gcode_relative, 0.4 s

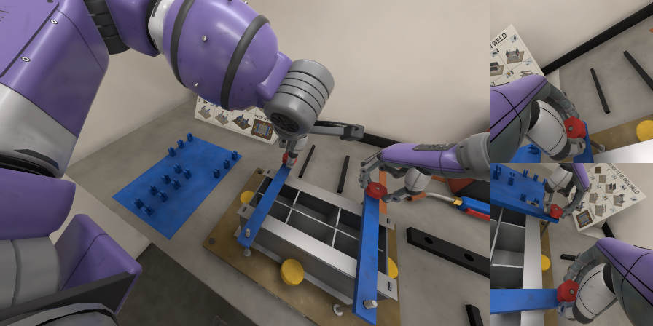R 495 -90 145, -1 -1 -100, 51 86 -1, 28, tips 16 26 124, 24 68 125, 6 70 125, -10 40 63. L 492 102 145, 0 0 -100, -97 -23 0, 28, tips 16 -26 124, 24 -68 125, 6 -69 125, -10 -40 62. Base. Camera 172 42 436, 60 36 -71, 52 -85 0

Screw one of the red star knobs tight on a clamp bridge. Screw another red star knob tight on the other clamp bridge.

T1 G91 G1 X-0.9 Y-0.1 Z-0.1 A-0.2 B0.0 C-35.6 S12.8
T1 M100 (thumb) 0.2 0.6 1.0
T1 M100 (ring) 0.0 0.4 -4.4
T2 G91 G1 X-0.4 Y0.6 Z-1.0 A0.1 B-0.1 C-35.9 S12.9
T2 M100 (ring) 0.0 0.0 -2.6
